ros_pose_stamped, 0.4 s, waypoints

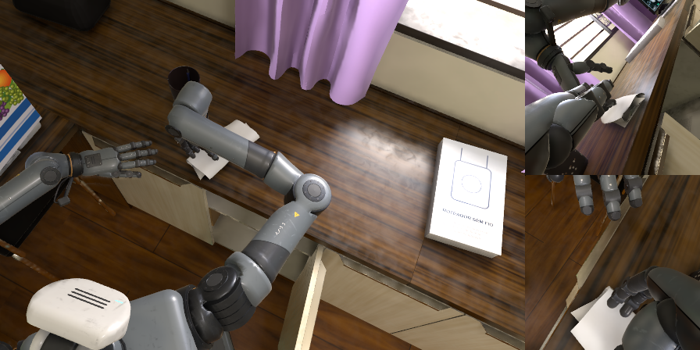R 515 -280 852, -44 -35 -83, 65 51 -56, 73, tips 16 2 123, 28 91 125, 6 91 124, -17 92 121. L 549 -66 817, 17 -45 -87, 12 89 -44, 28, tips 58 -103 74, 33 -142 96, 6 -153 101, -22 -144 97. Camera -48 -201 1883, 39 -19 -90, -33 -94 5
right_pose: {position: {x: 0.5147, y: -0.2798, z: 0.8516}, orientation: {x: -0.418, y: -0.861, z: 0.262, w: 0.126}}
right_gripper: {position: 0.0726}
right_thumb: {thumb_x: 0.0163, thumb_y: 0.0021, thumb_z: 0.1235}
right_index: {index_x: 0.0276, index_y: 0.0909, index_z: 0.1252}
right_middle: {middle_x: 0.0056, middle_y: 0.0914, middle_z: 0.1243}
right_ring: {ring_x: -0.0166, ring_y: 0.0916, ring_z: 0.1212}
left_pose: {position: {x: 0.5492, y: -0.0665, z: 0.8171}, orientation: {x: 0.039, y: 0.967, z: -0.231, w: 0.098}}
left_gripper: {position: 0.0279}
left_thumb: {thumb_x: 0.0578, thumb_y: -0.1032, thumb_z: 0.0742}
left_index: {index_x: 0.0333, index_y: -0.1424, index_z: 0.0960}
left_middle: {middle_x: 0.0056, middle_y: -0.1529, middle_z: 0.1015}
left_ring: {ring_x: -0.0218, ring_y: -0.1439, ring_z: 0.0967}

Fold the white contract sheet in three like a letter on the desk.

right_pose: {position: {x: 0.4808, y: -0.3124, z: 0.8526}, orientation: {x: -0.418, y: -0.860, z: 0.263, w: 0.127}}
right_gripper: {position: 0.0728}
right_thumb: {thumb_x: 0.0164, thumb_y: 0.0022, thumb_z: 0.1235}
right_index: {index_x: 0.0276, index_y: 0.0908, index_z: 0.1252}
right_middle: {middle_x: 0.0056, middle_y: 0.0916, middle_z: 0.1244}
right_ring: {ring_x: -0.0168, ring_y: 0.0918, ring_z: 0.1212}
left_pose: {position: {x: 0.5489, y: -0.0667, z: 0.8173}, orientation: {x: 0.039, y: 0.967, z: -0.231, w: 0.098}}
left_gripper: {position: 0.0278}
left_thumb: {thumb_x: 0.0582, thumb_y: -0.1030, thumb_z: 0.0735}
left_index: {index_x: 0.0334, index_y: -0.1421, index_z: 0.0963}
left_middle: {middle_x: 0.0056, middle_y: -0.1528, middle_z: 0.1016}
